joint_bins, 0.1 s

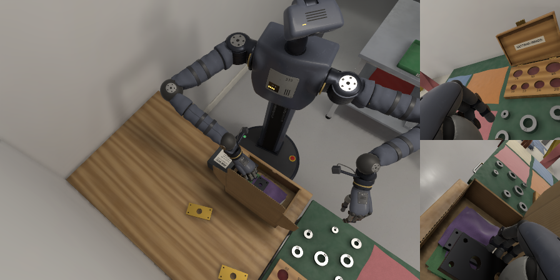R joints 83 32 -109 111 71 -35 6, 417 9 149, 0 -1 -100, 19 98 -1, 52, tips 16 12 124, 21 79 125, 4 80 125, -12 79 121, -27 75 109. L joints 73 96 -78 131 45 -61 75, 458 421 302, 19 0 -98, -89 -41 -17, 13, tips 15 -27 124, 15 -67 126, 6 -43 74, -10 -40 66, -22 -39 59. Torso joints 812. Base. Camera 866 133 1386, -37 -25 -89, -49 87 -5

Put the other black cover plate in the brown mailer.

127 120 129 122 128 128 128 99 128 128 128 128 128 128 128 128 128 128 128 128 128 128 128 128 128 128 128 129 128 128 35 128 128 128 128 128 128 128 128 128 128 128 128 128 128 128 127 128 128 128
